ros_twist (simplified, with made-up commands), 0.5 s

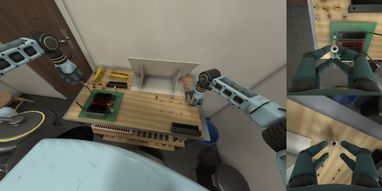R 557 -131 65, 0 0 -100, -80 -60 0, 30, tips 18 -23 131, 19 23 131, -19 23 131, -19 -23 131. L 330 536 205, 0 0 -100, 27 -96 0, 11, tips 19 15 131, 19 -13 131, -19 -7 128, -19 5 128. Base. Head 23 54. Camera 120 30 608, 53 23 -81, 39 -92 0

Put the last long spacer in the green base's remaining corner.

right_twist: {linear: {x: 0.001, y: 0.001, z: -0.005}, angular: {x: 0.00, y: 0.00, z: 0.00}}
right_gripper: {position: 0.028}
right_thumb: {thumb_x: 0.000, thumb_y: 0.006, thumb_z: 0.000}
right_index: {index_x: 0.000, index_y: -0.010, index_z: 0.000}
right_middle: {middle_x: 0.000, middle_y: -0.009, middle_z: 0.000}
right_ring: {ring_x: 0.000, ring_y: 0.005, ring_z: 0.000}
left_twist: {linear: {x: 0.000, y: 0.000, z: 0.000}, angular: {x: 0.00, y: 0.00, z: 0.00}}
left_gripper: {position: 0.000}
left_thumb: {thumb_x: 0.000, thumb_y: 0.000, thumb_z: 0.000}
left_index: {index_x: 0.000, index_y: 0.000, index_z: 0.000}
left_middle: {middle_x: 0.000, middle_y: 0.000, middle_z: 0.000}
left_ring: {ring_x: 0.000, ring_y: 0.000, ring_z: 0.000}
cmd_vel: {linear: {x: 0.000, y: 0.000}, angular: {z: 0.000}}
head: {pan: 0.00, tilt: 0.00}
